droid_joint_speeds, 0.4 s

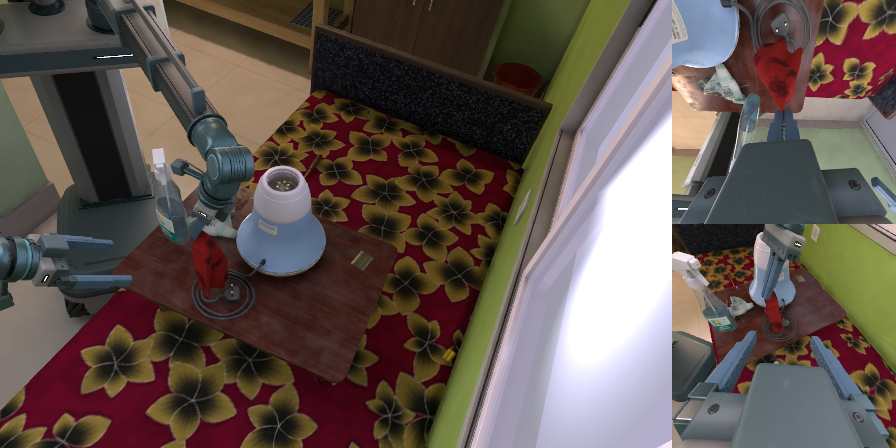R joints -8 217 237 51 -98 -96, 842 124 501, -24 75 -62, 96 30 -1, 80. L joints 13 179 184 15 -107 44, 741 272 429, -22 -31 -92, 82 -58 0, 2. Torso joints 701. Camera 1436 264 1245, -60 28 -75, 31 94 10

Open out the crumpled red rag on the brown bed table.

[0.00, -0.001, -0.001, 0.00, 0.00, 0.00, 0.00, 0.03, 0.023, 0.023, -0.06, 0.04, -0.04, 1.00, 0.002]
